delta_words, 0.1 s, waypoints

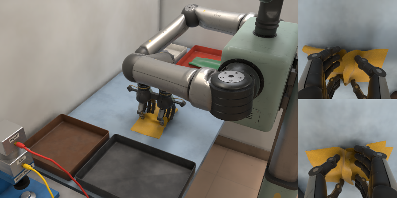R -16 905 1205, 4 100 2, 47 -3 88, 36, tips 0 -28 145, 23 26 147, 0 26 147, -23 26 147. L 75 904 1157, 0 100 5, -47 4 -88, 36, tips 0 28 145, 23 -26 146, 0 -26 146, -23 -26 147. Base. Camera 933, 0 56 83, 100 0 0

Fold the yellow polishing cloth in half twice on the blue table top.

R up 15 tipaway 0 open 1t500499500i500500500m500501500r500500500 L up 15 open 1t500500500i500501500m500499500r500500500 B500501501
